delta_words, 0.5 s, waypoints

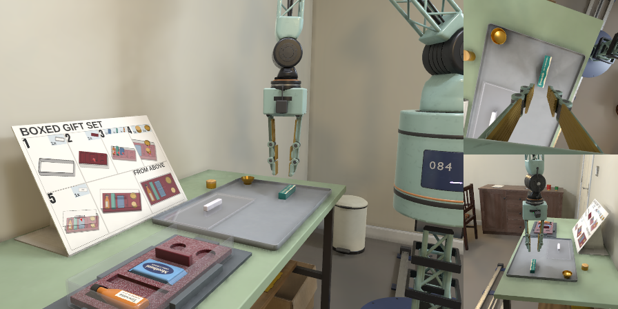R 159 223 1044, -1 100 -1, 94 1 -33, 38. Base. Camera 328, 0 17 99, 100 1 0

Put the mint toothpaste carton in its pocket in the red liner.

R right 25 down 31 away 42 cw 6 tipright 1
